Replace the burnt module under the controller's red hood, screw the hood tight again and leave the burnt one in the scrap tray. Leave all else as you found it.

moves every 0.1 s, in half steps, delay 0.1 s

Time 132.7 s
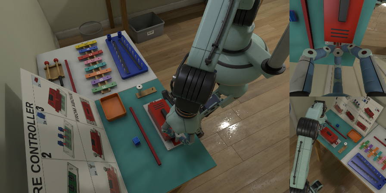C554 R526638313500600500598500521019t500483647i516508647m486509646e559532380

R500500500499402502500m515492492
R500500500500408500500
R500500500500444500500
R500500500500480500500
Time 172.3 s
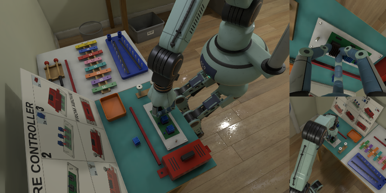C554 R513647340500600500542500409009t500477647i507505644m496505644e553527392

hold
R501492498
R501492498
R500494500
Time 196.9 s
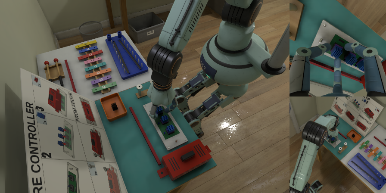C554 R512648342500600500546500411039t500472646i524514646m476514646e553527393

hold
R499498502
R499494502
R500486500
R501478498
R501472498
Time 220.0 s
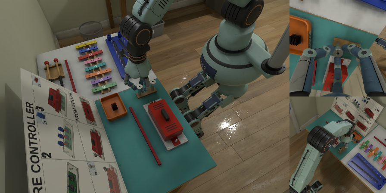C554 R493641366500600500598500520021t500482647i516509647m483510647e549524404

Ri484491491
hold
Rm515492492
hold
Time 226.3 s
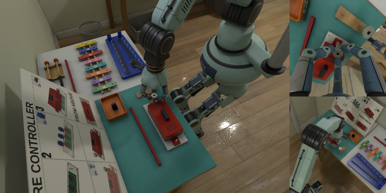C554 R507639353500600500591500541019t500483646i515508646m484509646e555522401

R500502500500566500500
R500502500500578500500i484492492
R500502500500588500500
R502502501500594500500
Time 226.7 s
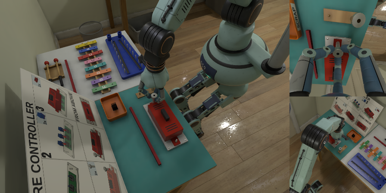C554 R507639353500600500600500494019t500483646i515508646m485509646e555522401

R502502501500598500500
R500502500500598500500
R500502500500598500500
R500502500500600500500
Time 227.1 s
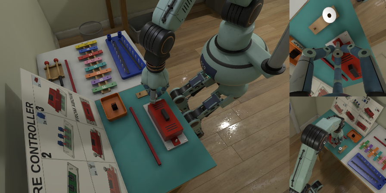C554 R507639353500600500564500423019t500483646i515508646m484509646e555522401

R500502500500598500500
R500502500500598500500
R498502499500598500500
R498502499500596500500
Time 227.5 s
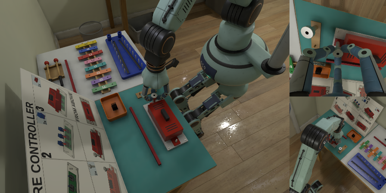C554 R507639353499600500504500400019t500483646i515508646m484509646e555522401

R498502499500598500500
R498502499500598500500
R498502499500598500500
R497502501500598500500
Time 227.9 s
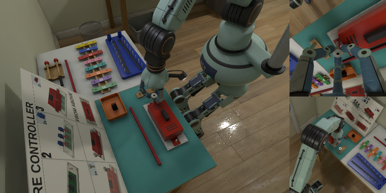C554 R507639353500600500430500429019t500483646i515508646m485509646e555522401

R497502501500598500500
R497502501500600500500
R497502501500598500500
R499502502500598500500
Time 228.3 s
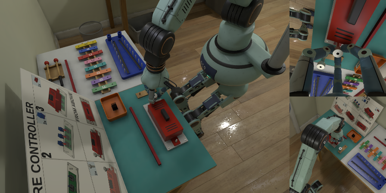C554 R507639353500600500401500486019t500483646i515508646m485509646e555522401

R499502502500598500500
R499502502500598500500
R499500502500598500500
R499500502500598500500i484493491m513491492
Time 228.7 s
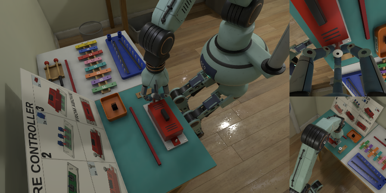C554 R507639353500600500423500563019t500483646i515508646m485509646e555522401

R499502502500598500500
R499502502500598500500
R501500503500600500500
R501500503502598501500
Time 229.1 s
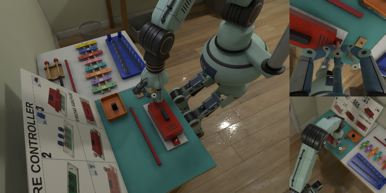C554 R507639353500600500486501599019t500483646i515508646m484508646e555522401

R501502503502596501500
R500500500500590500500
R500500500500556500500
hold
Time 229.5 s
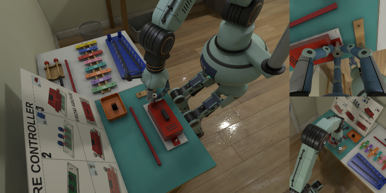C554 R507639353500600500551500586019t500483646i514508646m484508646e555522401

R502500501500502500500t500513494i486492492m515493492
hold
Rt500510496i489494495m511494495
Rt500503499i496498499m504498499
Rt500499500i501501500m499500500
Rt500497500i502502500m497502500
R500502500t500496500i504503500m496503500
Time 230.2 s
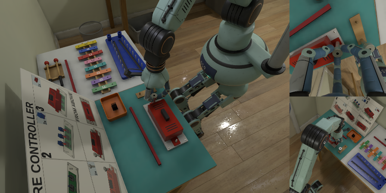C554 R507639353500600500554500584023t500480646i516509646m482509646e555522401

Ri503502500
Rt500498500i503502500m498501500
Rt500498500i503501500m499501500
Rt500498500i502501500
Ri502501500
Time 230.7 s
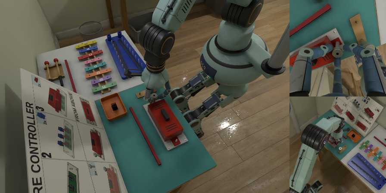C554 R507639353500600500554500584030t500477646i520512646m479511646e555522401

Rt500499500m499501500
R500498500
R500498500500498500500
R500498500500488500500
R500500500500476500500
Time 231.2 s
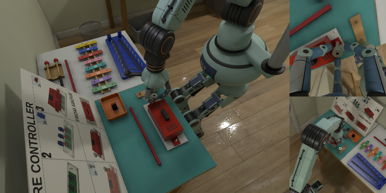C554 R507639353500600500551500586033t500475646i521512646m478512646e555522401

R500500500500462500500
R500500500500448500500
R500500500500434500500
R500500500500422500500
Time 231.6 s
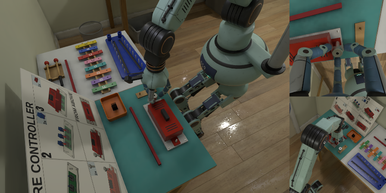C554 R507639353500600500515500599033t500475646i521512646m478512646e555522401

R500500500500410500500
R500500500500400500500
R500500500500396500500
R500500500500396500500
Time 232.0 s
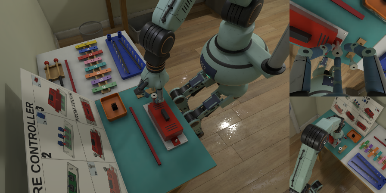C554 R507639353500600500445500583033t500475646i521512646m478512646e555522401

R500502500500394500500
R500502500500394500500
R500500500500394500500
R498500499500396500500
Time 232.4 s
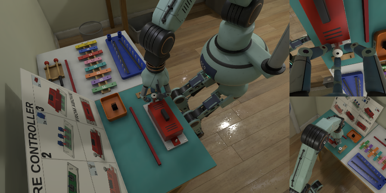C554 R507639353500600500404500528033t500475646i521512646m478512646e555522401

R498500499500394500500
R500500500500394500500
R500500500500396500500
R500500500500394500500
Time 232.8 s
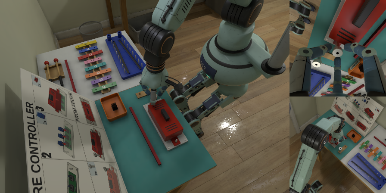C554 R507639353500600500418500443033t500475646i521512646m478512646e555522401

R500500500502394501500
R500500500502394501500
R500500500500394500500
R500500500500394500500
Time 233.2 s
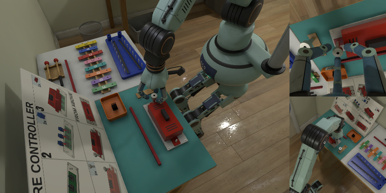C554 R507639353500600500484500401033t500475646i521512646m478512646e555522401

R502498501500394500500
R503498499500394500500
R500500500500394500500
R500502500500394500500
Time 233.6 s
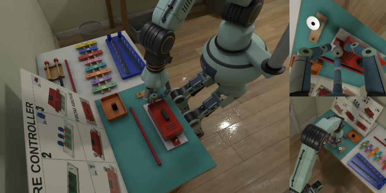C554 R507639353500600500552500415033t500475646i521512646m478512646e555522401

R500500500500396500500
R500500500502396501500
R500500500502394501500
R500500500500394500500
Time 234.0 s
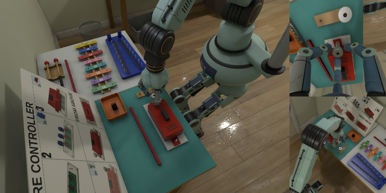C554 R507639353500600500598500478033t500475646i521512646m478512646e555522401

R500500500500396500500
R500500500500402500500
R500500500500438500500
hold
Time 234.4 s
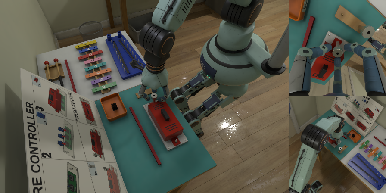C554 R507639353500600500586500551033t500475646i521512646m478512646e555522401

hold
R500500500500500500500
hold
Rt500505500i496498500m503498500
hold
Ri496498500
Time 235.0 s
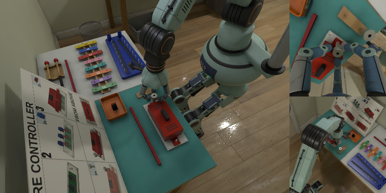C554 R507639353500600500585500552030t500478646i520512646m479511646e555522401

Rt500505500i496498500m504498500
Rt500505500i496498500
Rt500502500i496498500m504499500
Rt500499500i500499500m501500501
Rt500506498i494496497m505497498
